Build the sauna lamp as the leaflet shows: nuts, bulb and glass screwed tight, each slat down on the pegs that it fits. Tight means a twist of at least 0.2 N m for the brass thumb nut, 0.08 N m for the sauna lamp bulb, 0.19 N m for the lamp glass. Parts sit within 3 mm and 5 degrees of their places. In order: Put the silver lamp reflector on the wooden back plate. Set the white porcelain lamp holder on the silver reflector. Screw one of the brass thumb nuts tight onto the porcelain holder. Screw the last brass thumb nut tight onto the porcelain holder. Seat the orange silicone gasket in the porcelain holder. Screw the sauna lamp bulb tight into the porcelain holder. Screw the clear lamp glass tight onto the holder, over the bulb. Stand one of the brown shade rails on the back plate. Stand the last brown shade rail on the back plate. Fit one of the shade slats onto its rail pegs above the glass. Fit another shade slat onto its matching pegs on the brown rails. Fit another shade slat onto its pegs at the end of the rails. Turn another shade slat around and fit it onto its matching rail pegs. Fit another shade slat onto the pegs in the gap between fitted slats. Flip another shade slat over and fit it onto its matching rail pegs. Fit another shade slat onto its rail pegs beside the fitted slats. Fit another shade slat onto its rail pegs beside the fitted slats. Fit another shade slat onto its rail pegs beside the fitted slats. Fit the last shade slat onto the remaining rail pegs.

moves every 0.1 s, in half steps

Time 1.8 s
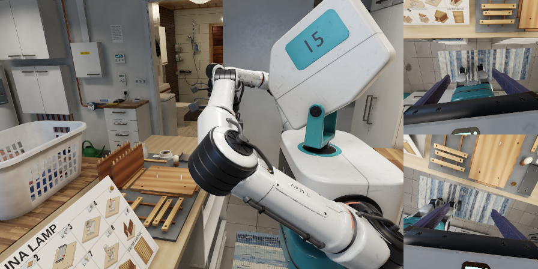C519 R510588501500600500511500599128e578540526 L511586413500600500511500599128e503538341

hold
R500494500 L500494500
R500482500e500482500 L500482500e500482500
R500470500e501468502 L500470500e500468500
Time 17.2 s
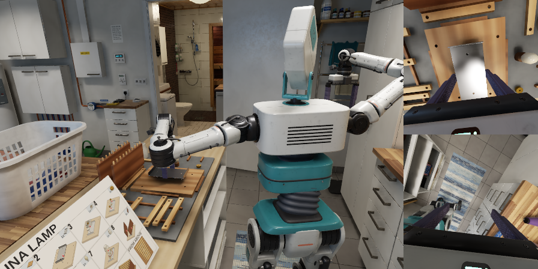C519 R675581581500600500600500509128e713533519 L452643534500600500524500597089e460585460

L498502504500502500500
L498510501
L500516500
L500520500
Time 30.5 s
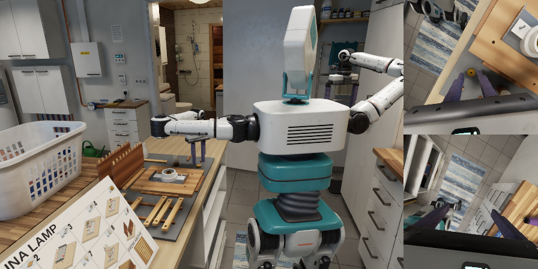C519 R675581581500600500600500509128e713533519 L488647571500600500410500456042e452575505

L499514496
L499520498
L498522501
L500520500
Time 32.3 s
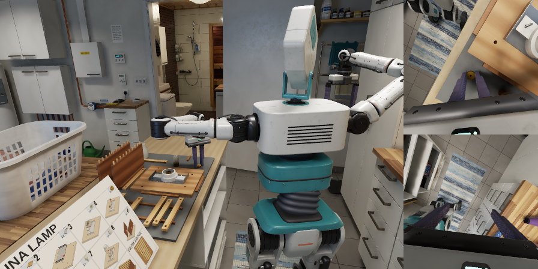C519 R675581581500600500600500509128e713533519 L488653570500600500410500456026e453576505

L495474491500494500500
L489468476500464500500
L479470460500432500500
L471470447500410500500
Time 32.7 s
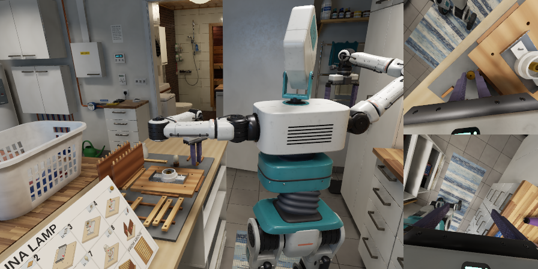C519 R675581581500600500600500509128e713533519 L485646564500600501432500427026e452575498

L466468437500400500500
Re499500498 L467468435500398500500e504516424
L467468435497396500500
L465470433497392500500
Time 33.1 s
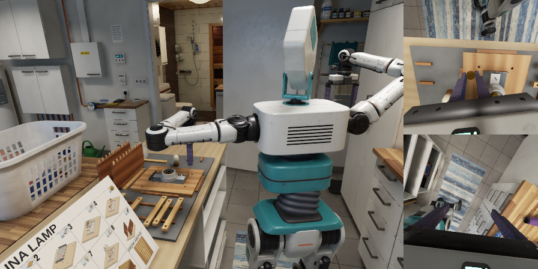C519 R675581581500600500600500508128e713533519 L477638549500600501505501400026e453578480

L465476433497394500500
L467484435500396500500
L466492437500400500500e526520429
L472500445497414500500e523520449
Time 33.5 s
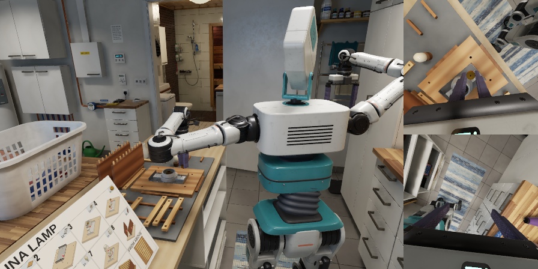C519 R675581581500600500600500508128e712533519 L470636535500600501574501433026e458582463

L479510460497432500500e519504462
L488522479498462501500e512484473
L495526491500488500500
L499516498
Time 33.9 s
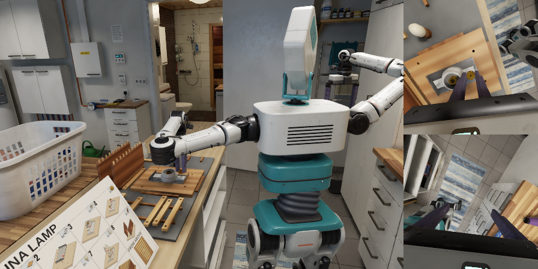C519 R675581581500600500600500508128e712533519 L468640530500600500588500453026e461581456

hold
hold
L500500500
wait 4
L500502500
L500508500
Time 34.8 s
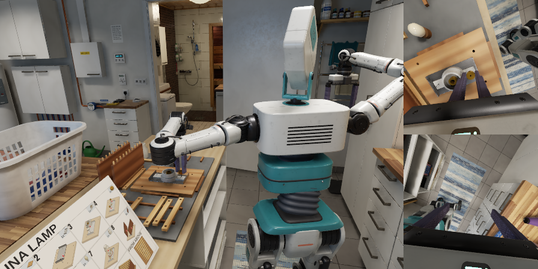C519 R675581581500600500600500509128e712533519 L468641530500600500588500453026e461581456

L500512500
L500514500
L500514500
L502514499
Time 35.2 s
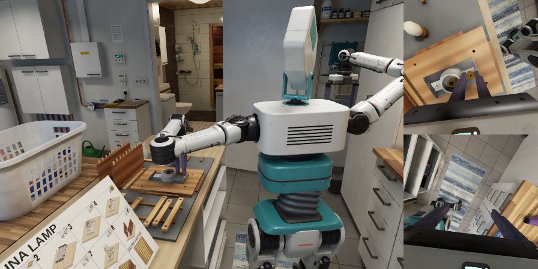C519 R675581581500600500600500509128e712533519 L468644530500600500588500453026e461581456

L500512500
hold
hold
L500500500500548500500
